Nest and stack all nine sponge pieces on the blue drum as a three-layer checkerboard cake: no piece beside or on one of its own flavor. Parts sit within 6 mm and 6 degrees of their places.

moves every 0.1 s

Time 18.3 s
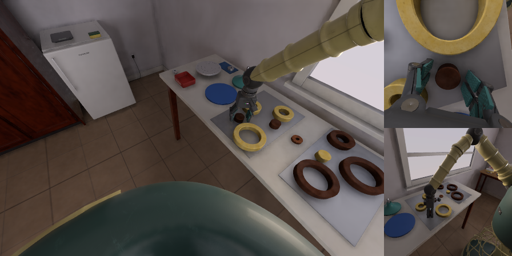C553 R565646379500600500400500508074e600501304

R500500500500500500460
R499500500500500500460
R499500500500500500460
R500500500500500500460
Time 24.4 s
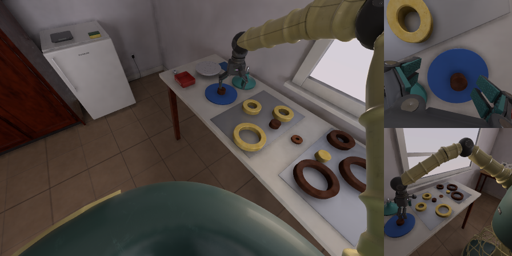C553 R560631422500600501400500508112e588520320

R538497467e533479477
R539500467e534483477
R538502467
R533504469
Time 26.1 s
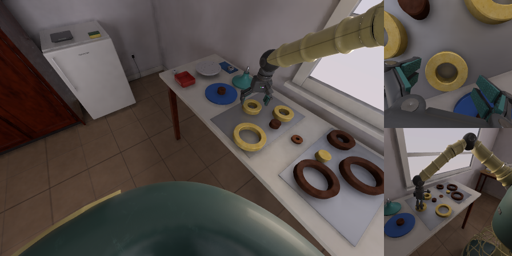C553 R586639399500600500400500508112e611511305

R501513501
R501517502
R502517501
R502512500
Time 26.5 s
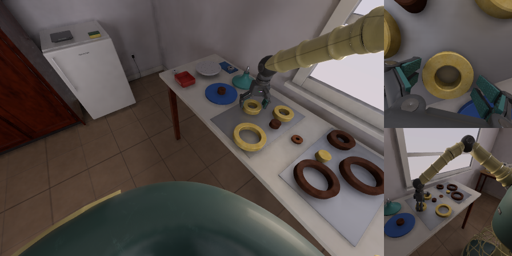C553 R586646400500600500400500508112e610515307

R501508500
R499505500
hold
hold
R500500500
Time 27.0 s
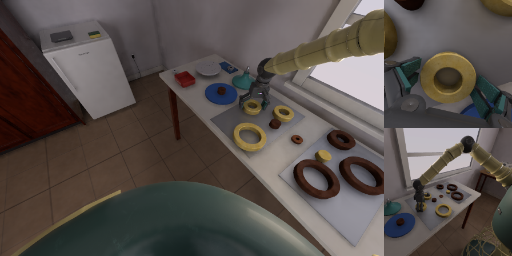C553 R586648400500600500400500508112e610516308

hold
hold
R499500500500500500460
R500499500500500500460
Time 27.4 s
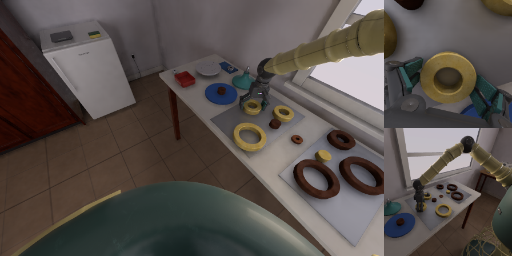C553 R586648400500600500400500508099e610516309

R500499500500500500460
R500500500500500500490
R499499500500500500490
R499493500500500500490
R499487500
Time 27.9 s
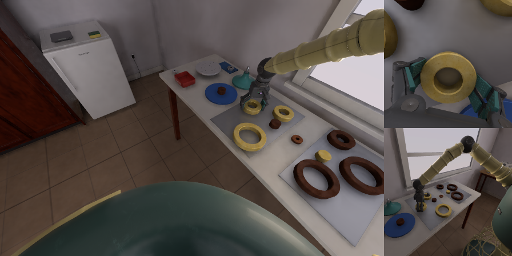C553 R586647400500600500400500508098e610515308

R500481500
R500479499
R500482499
R500488499e503496496
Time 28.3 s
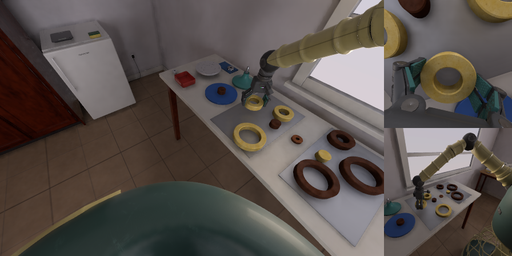C553 R586640400500600500400500508098e610511305

R500494500
hold
hold
R497490503
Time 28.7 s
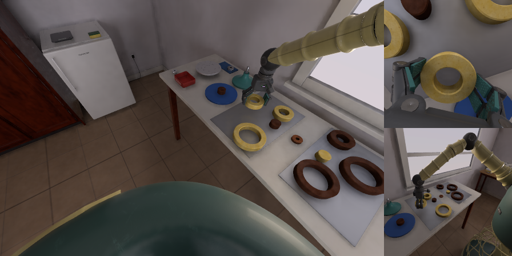C553 R586638400500600500400500508098e611511305

R493480508
R482476516
R471480525
R463487531e474510520
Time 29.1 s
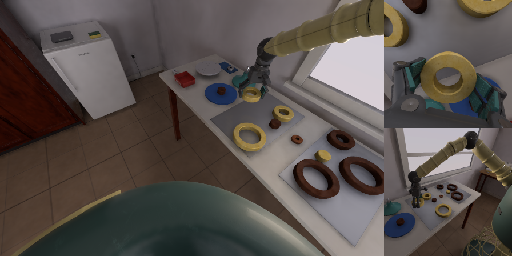C552 R579629407500600500400500508098e604509307

R459493534
R458497536
R458500536
R461504534e469525523
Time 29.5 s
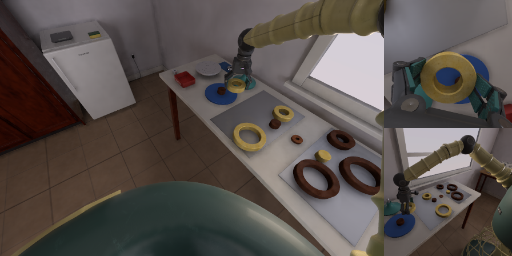C553 R563627420500600499400500508098e590517318

R466508530e472527521
R473512524e476525518
R479515518e482522513
R488515510
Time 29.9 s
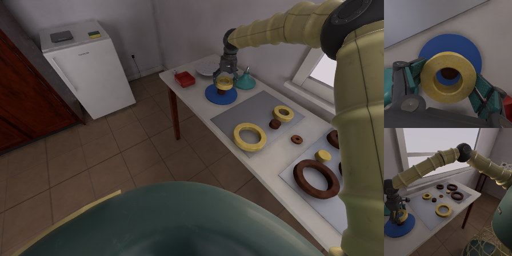C553 R549632433500600499400500508098e580529326

R496512503
R500506500
R500503499
hold
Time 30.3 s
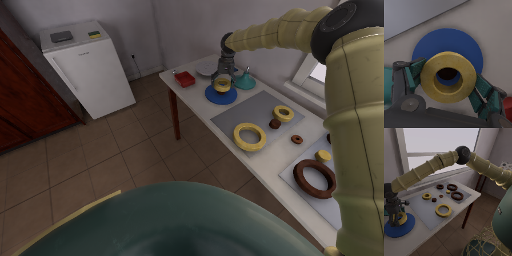C553 R547636434500600500400500508098e578531327

hold
R501499499
R501499499
R501500500
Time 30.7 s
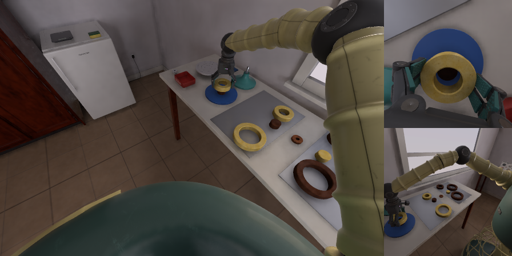C553 R548636434500600500400500508098e579531327

R501505499
R501509499
R501510499
R500510499
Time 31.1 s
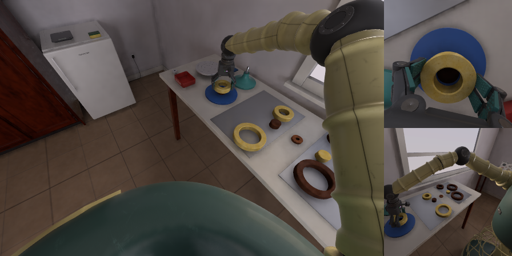C553 R548638433500600500400500508098e579532328

R500512499
R500513500
R500511501
R499508500
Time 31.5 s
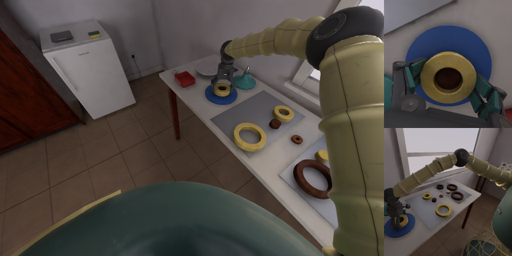C553 R548644433500600500400500508098e579535329

R499506500
R499504500
hold
hold
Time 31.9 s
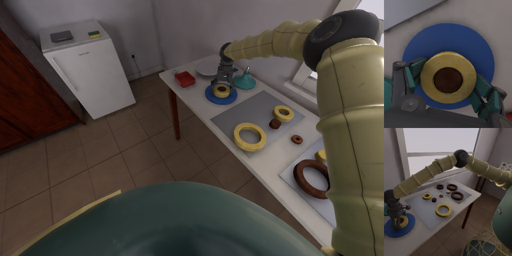C553 R548646433500600500400500508098e578536329

R500500499500500500514
hold
R500500500
hold
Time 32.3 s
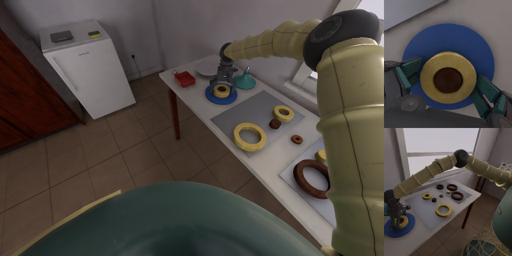C553 R548646433500600500400500508112e578536329

hold
hold
R500489500
R501478499500500500460
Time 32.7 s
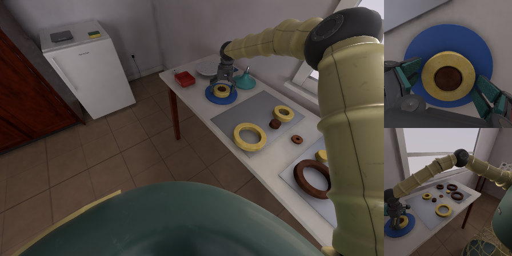C553 R548643433500600500400500508112e578536329

R506468492500500500460e511478490
R513465483500500500460e518468483
R521468471500500500460e524460477
R524476462500500500477
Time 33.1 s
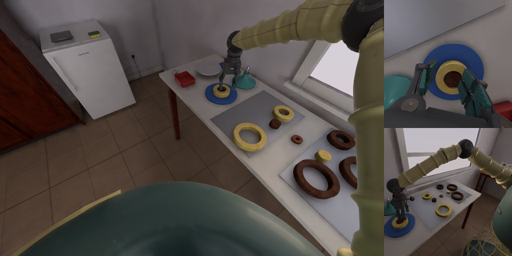C553 R554630424500600501400500508055e585522322

R527485457
R530492454
R531497453
R532499453e532476470
